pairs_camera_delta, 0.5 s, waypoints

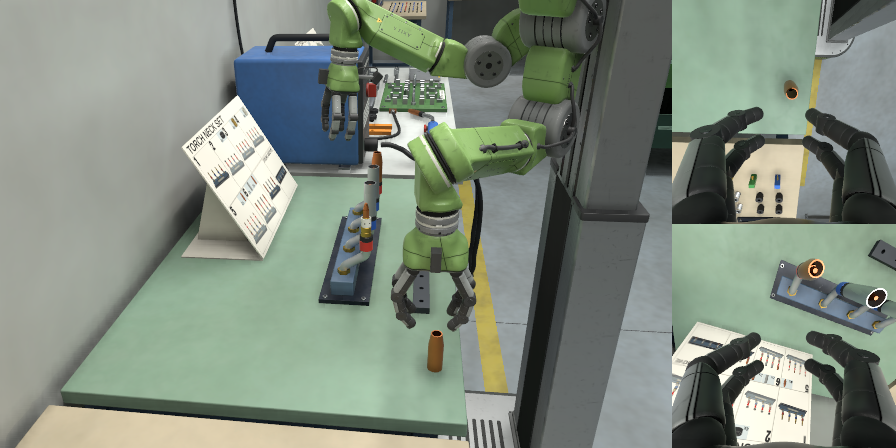R 2 -214 1311, -10 90 42, 24 43 -87, 50, tips 18 -33 146, 18 33 146, -18 32 146, -18 -33 146. L 146 137 878, 3 89 45, 99 4 -13, 46, tips 18 31 147, 18 -31 146, -18 -31 146, -18 31 146. Base. Camera 652, -3 -89 -45

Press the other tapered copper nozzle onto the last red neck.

R: position x=-5 y=-10 z=+19 rotation rx=+0.0 ry=+1.0 rz=+0.9 grip=+1 thumb thumb_x=+0 thumb_y=+0 thumb_z=+0 index index_x=+0 index_y=+0 index_z=+0 middle middle_x=+0 middle_y=+0 middle_z=+0 ring ring_x=+0 ring_y=+0 ring_z=+0 | L: position x=+16 y=+30 z=+24 rotation rx=-0.1 ry=-0.1 rz=-0.1 grip=+1 thumb thumb_x=+0 thumb_y=+0 thumb_z=+0 index index_x=+0 index_y=+0 index_z=+0 middle middle_x=+0 middle_y=+0 middle_z=+0 ring ring_x=+0 ring_y=+0 ring_z=+0 | base forward=+0 left=+0 turn_left=+0.0
